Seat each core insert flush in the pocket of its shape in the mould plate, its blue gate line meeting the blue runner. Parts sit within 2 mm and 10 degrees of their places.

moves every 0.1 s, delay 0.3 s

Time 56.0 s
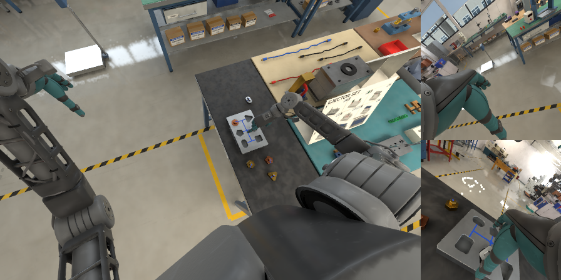C571 R567684330499600500406499465071t515488623i515605624m506543575r490540566e632614268 L398590314500600500559500419096t515512623i521394624m504394625r487393622e419606231

hold
R500499500500501500500t500502501i500498501
R501500500500503501500t500506502i500494502m500500498r500500498
R501500500500506502500t500504501i500496501m500500499r500500499
R502500501500509503500t500506501i500495501
R502500502500512504500t500504500i500497500m500500501r500500501
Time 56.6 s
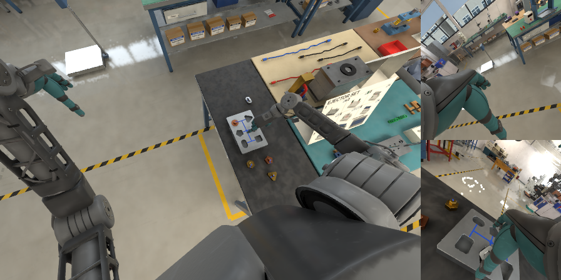C571 R567685330499600500406499466071t515488623i515605624m506543575r490540566e632614267 L398590314500600500559500419096t515512623i521394624m504394625r487393622e419605231

R502500502500514504500t500504500i500494499
R502500501500515505500t500504500
R502500501500515505500t500509500i500497498
R503500501499515505500t500504500
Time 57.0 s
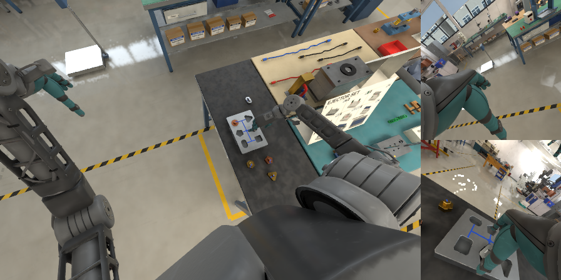C571 R568685330495600500403495477058t515495625i515594627m506543574r490540565e632615263 L398590314500600500559500419096t515512623i521394624m504394625r487393622e419605231

R503501501499516505500t500508500i500495500
R503501501499516505500t500503500i500494500
R502501500498515505500t500509500i500494500
R502500501498515505500t500503500i500495500
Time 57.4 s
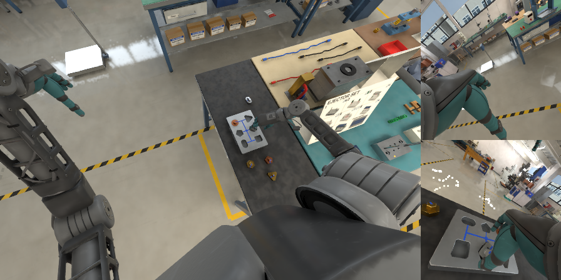C571 R569685331488599501401488499049t515503625i515591625m506543574r490540566e631618254 L398590314500600500559500419096t515512623i521394624m504394625r487393622e419605231

R503500502498515505500t500508500i500495500
R503500502498515505500t500507500i500495500
R502500502498515505500t500508500i500495500
R502501501497515505500t500502500i500495500
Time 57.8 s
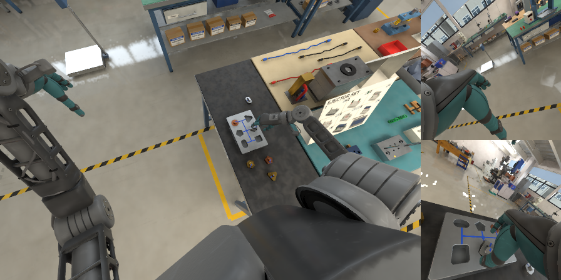C571 R569685331481598502404481522039t515510625i515584625m506543574r490540566e629621246 L398590314500600500559500419096t515512623i521394624m504394625r487393622e419605231

R502501501497515506500t500502500
R503501502497515506500t500502500i500497500
R503501502496515505500t500508499i500493499m500500497r500500498
R503501501496515505500t500502500i500498500m500501500r500499500
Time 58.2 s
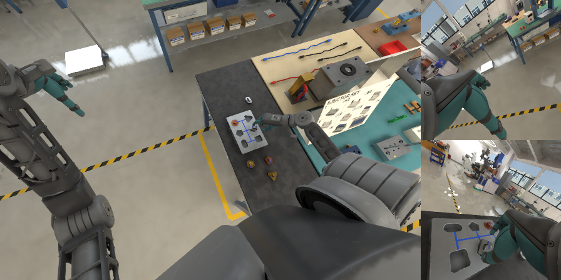C571 R570685332475597503413476543029t515517625i516578625m506543574r490540566e626623239 L398590314500600500559500419096t515512623i521394624m504394625r487393622e419605231

R503500502496515505500t500499500i500501500m500500501
R502501502495515506500t500497500r500500501
R502500502495514506500
R502501501495514505500
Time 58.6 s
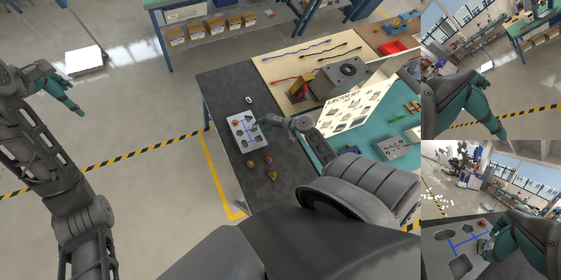C571 R571686333468595505427472562021t515521624i516572625m506544573r490540565e622625233 L398590314500600500559500419096t515512623i521394624m504394625r487393622e419605231

R502501501495514505500
R502501501495514506500e495500491
R502501502495514506500
R502501502494514505500
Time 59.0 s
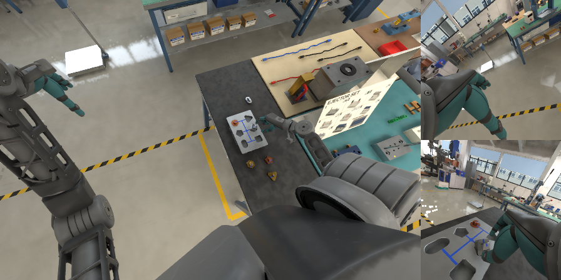C571 R572686333461592505444472578025t515519624i516575625m506543575r490540566e619626228 L398590314500600500559500419096t515512623i521394624m504394625r487393622e419605231

R502501502493514506500
R502501501493514506500
R503501501494514506500e500498494
R503500501493513505500e506494497
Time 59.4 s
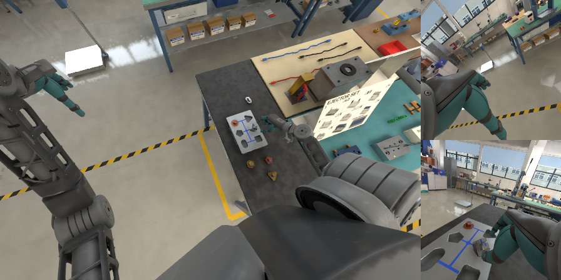C571 R573686334455589506464475590025t515519624i516575625m506543575r490540566e617626225 L398590314500600500559500419096t515512623i521394624m504394625r487393622e419606231

R504500501493513505500
R502500501493513506500e494502495
R501502501492513507500e497501497
R501503501492513506500e501499500
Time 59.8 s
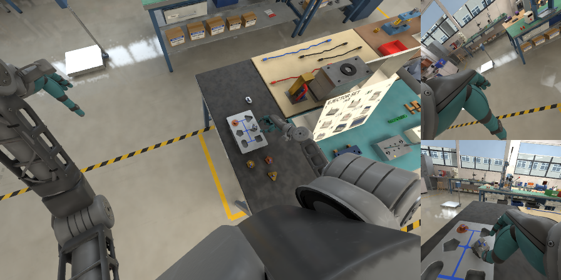C571 R573686335449586507482481597026t515519624i516575625m506543575r490540566e617625223 L398590314500600500559500419096t515512623i521394624m504394625r487393622e419605231

R500505501492512506500e502499501
R497507501493510506500e501500502
R497507501495508505500e498502502
R498505501497505504500e499502501
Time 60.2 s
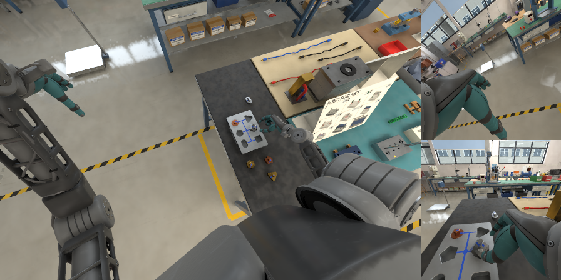C571 R574687335443582508502492600026t515519624i516575625m506543575r490540566e616626222 L398590314500600500559500419096t515512623i521394624m504394625r487393622e419606231

R499503500498503503500e501500501
hold
hold
hold
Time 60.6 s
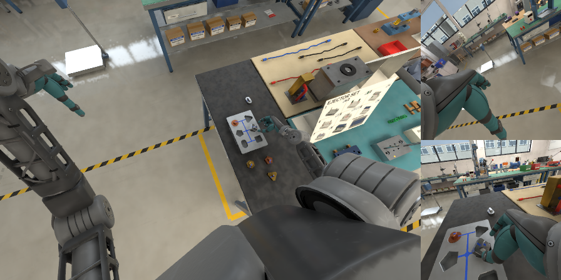C571 R573689336437577509517502599026t515519624i516575625m506543575r490540566e615626222 L398590314500600500559500419096t515512623i521394624m504394625r487393622e419606231

hold
R500501500
R499502500t500502500
R497504500t500501500
R497505501
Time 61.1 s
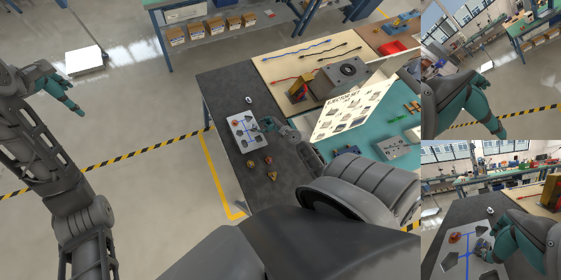C571 R573690336437577509518503598026t515519624i516575625m506543575r490540566e616626222 L398590314500600500559500419096t515512623i521394624m504394625r487393622e419606231

R497505501t500503500i500498500m500500499
R497505501t500508499i500493499m500500498r500500498
R496505501t500503500i500498500m500500499r500500499
R496504501t500508499i500493499m500500498r500500498
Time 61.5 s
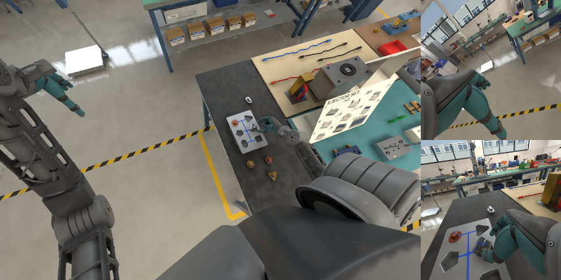C571 R572691336437577509518503598024t515520624i516575625m506543575r490540566e615627223 L398590314500600500559500419096t515512623i521394624m504394625r487393622e419606231

R497504501t500497501i500502501m500500501r500500501
R498505500
R498505500t500496501i500502501
R498504500t500499500
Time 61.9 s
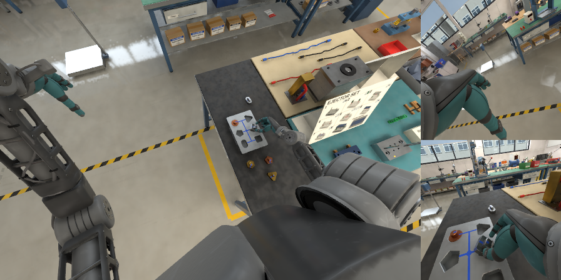C571 R570693336437577509518503598015t515527624i516569625m506543573r490540564e614628224 L398590314500600500559500419096t515512623i521394624m504394625r487393622e419606231

R498502499i499499500
hold
hold
Rt500506500i500494500
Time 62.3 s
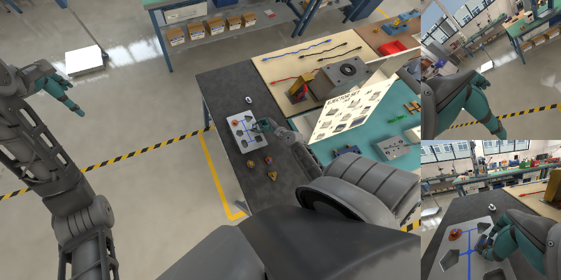C571 R569695336437577509518503598019t515523625i516571626m506543574r490540566e613629224 L398590314500600500559500419096t515512623i521394624m504394625r487393622e419606231

hold
Ri500493500
Rt500505500i501493500
R499501500t500504500i500498500
Rt500501500i501496499
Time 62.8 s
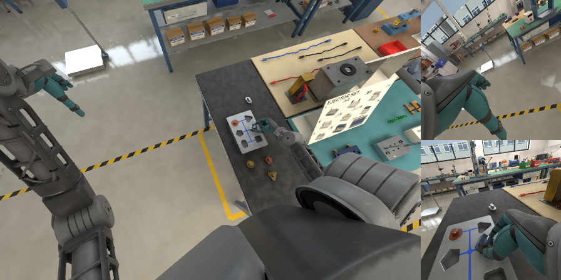C571 R569695336437577509518503598014t515527625i515568626m506543574r490540566e613629224 L398590314500600500559500419096t515512623i521394624m504394625r487393622e419606231

Rt500507498i501489497m500500499r500500499
Rm500500498r500500498
Rm500500497
Rr500500498
Rm500500498
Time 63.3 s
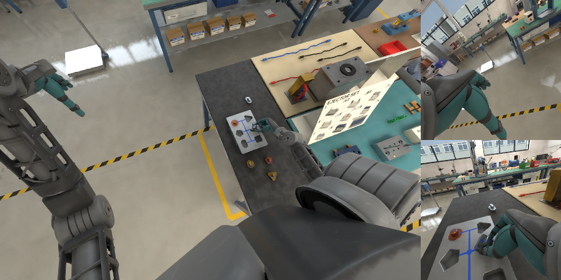C571 R569695336437577509518503598010t515529625i515566626m506543574r490540566e613629224 L398590314500600500559500419096t515512623i521394624m504394625r487393622e419606231

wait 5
R499499499i501492498
R499498499t500504499i501496499m500500501r500500501
R499498499t500500499i500501499m500500502r500500502
Rt501498500i500503500r500500503
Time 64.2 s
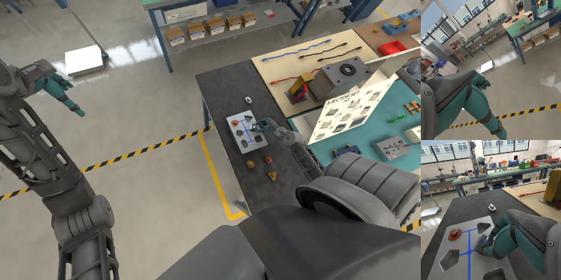C571 R569695336437577509518503598010t515529625i515564626m507544570r490540563e613629224 L398590314500600500559500419096t515512623i521394624m504394625r487393622e419606231

Rt501497500i500503500m500500502
R500500500t501503499i501496499m500500502
Rt501514496i502486496m500500499r500500498
Rt502523493i503477492m500500497r500500497
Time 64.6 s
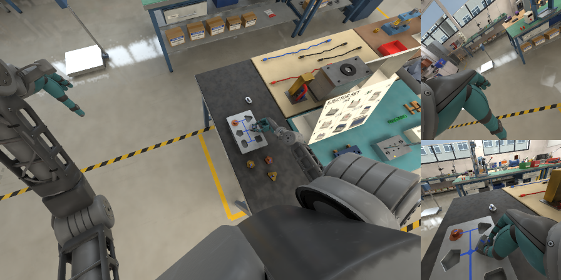C571 R569694336437577509518503598011t515529624i515565625m507544572r490540565e613629224 L398590314500600500559500419096t515512623i521394624m504394625r487393622e419606231

Rt502524492i504476491
Rm500500497r500500497
Rm500500497r500500497
Rm500500497
Rm500500497r500500497
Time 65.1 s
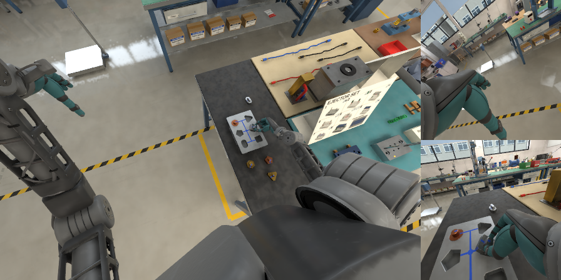C571 R569694336437577509518503598007t515532624i515563625m507544571r490540564e613629224 L398590314500600500559500419096t515512623i521394624m504394625r487393622e419606231

hold
Rt505522491m500500497r500501497
hold
hold
Rt505522492i500476490m500501498r500501499
